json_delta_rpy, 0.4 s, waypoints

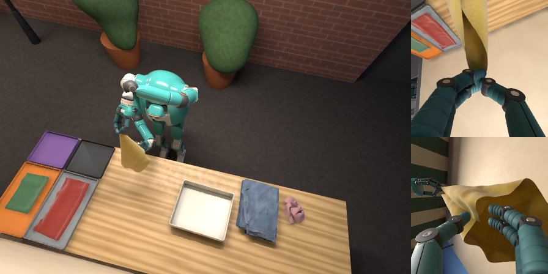R 489 -9 1103, 67 -8 74, 71 -20 -67, 27, tips 0 -22 145, 12 21 146, -12 21 147. L 545 -2 1453, 73 -12 -67, 36 90 23, 0, tips 0 0 143, 12 2 144, -12 -1 145. Base. Camera 1026 516 2483, -48 -7 -87, -23 97 5

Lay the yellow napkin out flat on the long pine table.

{"right": {"position": {"x": 0.6, "y": -2.9, "z": 29.2}, "rotation": {"roll": 0.4, "pitch": -0.3, "yaw": -2.6}, "thumb": {"thumb_x": 0.0, "thumb_y": 0.5, "thumb_z": 0.1}, "index": {"index_x": 0.0, "index_y": 0.2, "index_z": 0.1}, "middle": {"middle_x": 0.0, "middle_y": 0.4, "middle_z": 0.1}}, "left": {"position": {"x": 0.0, "y": 0.1, "z": 0.0}, "thumb": {"thumb_x": 0.0, "thumb_y": -19.9, "thumb_z": -13.4}, "index": {"index_x": 0.0, "index_y": 14.5, "index_z": -8.6}, "middle": {"middle_x": 0.0, "middle_y": 16.8, "middle_z": -9.8}}, "base": {"forward": 0.2, "left": 0.1, "turn_left": 0.0}}
